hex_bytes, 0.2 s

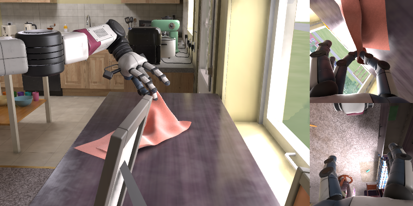R -748 153 184, 0 100 0, 100 0 -4, 126, tips 0 -75 145, 23 74 147, 0 74 147, -23 74 147. L -7 250 933, 55 73 -41, -26 62 74, 0, tips 0 4 143, 23 -78 145, 0 -8 150, -23 -77 145. Camera 1382, 0 28 96, 100 -1 0

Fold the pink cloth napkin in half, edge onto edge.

80080080080080080000080080080080080080080080080080080080083B87F82781D80082CFFF800800800800800800800800800800800800
